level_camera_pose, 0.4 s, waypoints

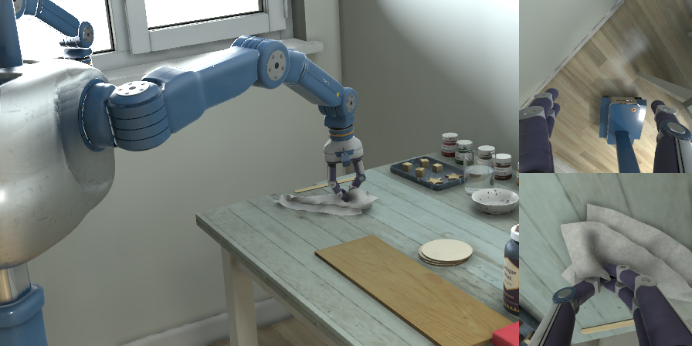R 156 734 1839, 6 100 7, -100 7 -5, 0, tips 0 -5 147, 12 6 148, -12 4 147. L -484 572 2031, 0 100 0, 95 0 -31, 126, tips 0 75 145, 12 -74 147, -12 -74 147. Camera 759, -3 34 94, 100 8 0
R539683710506600507400507495000t500500500i500500500m500500500 L379643758500600500595500469126t500500500i500500500m500500500

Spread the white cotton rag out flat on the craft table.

R539683711507599508400507495000t500512494i500490495m500493496
